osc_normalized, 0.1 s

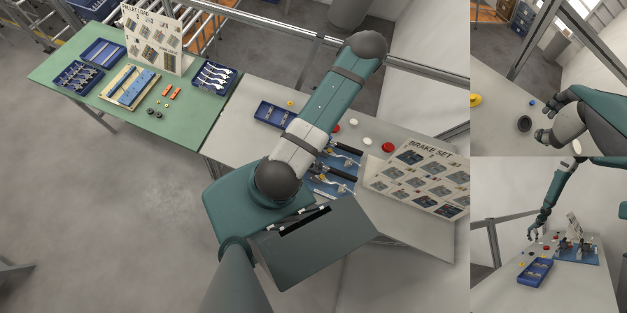R 378 -548 124, -1 3 -100, 48 -88 -3, 32, tips 15 24 124, 23 71 126, 6 70 125. Base. Head -25 68. Camera -9 148 934, 34 -16 -93, -42 -91 0

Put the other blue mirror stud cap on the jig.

[0.076, -0.094, -0.052, 0.000, 0.000, 0.000, 0.34, 0.000, 0.000, 0.000, 0.000, 0.000, 0.000, 0.000, 0.000, 0.000, 0.000, 0.000, 0.000, 0.000, 0.000]
